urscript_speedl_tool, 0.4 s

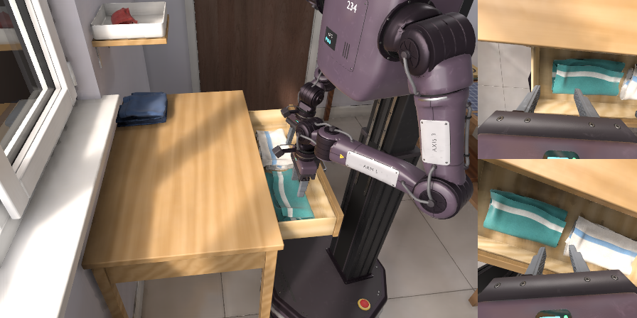R 204 791 1042, -20 98 -7, -51 -5 86, 43. L 189 772 811, -6 100 1, -12 -2 99, 64. Base. Camera 1577, 0 64 77, 100 0 0

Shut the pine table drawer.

speedl(in_tool([-0.060, -0.009, -0.028, -0.12, 0.29, -0.55]), a=5) # right
rq_move(164) # right
speedl(in_tool([0.019, -0.021, -0.042, -0.03, 0.02, 0.00]), a=5) # left
rq_move(97) # left
set_base([0.000, 0.000, 0.000])
